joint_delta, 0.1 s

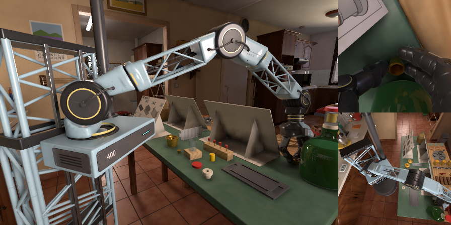R joints -32 63 7 62 -18 59 28, 778 458 829, 5 -17 -98, 95 30 0, 22, tips 0 -21 175, 30 13 175, 0 25 179, -30 105 171. Torso joints 505. Base. Camera 492 -394 1210, -36 91 -21, 93 36 -3

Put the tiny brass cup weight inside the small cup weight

R500501500499500501500485t500506498i500500500m500489497r500495503
